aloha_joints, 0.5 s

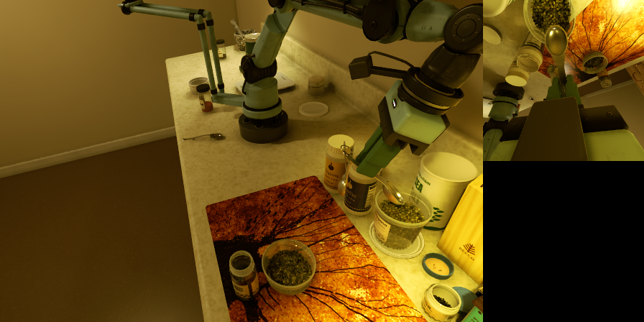R joints -56 40 94 -15 106 -51, 295 347 185, 5 -37 -93, 97 25 -4, 14. Camera 681 374 486, -64 -46 -61, -50 86 -12
[-0.984, 0.703, 1.640, -0.263, 1.851, -0.889, 0.15]

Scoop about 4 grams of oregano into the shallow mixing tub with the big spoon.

[-1.019, 0.739, 1.649, -0.328, 1.880, -0.940, 0.00]
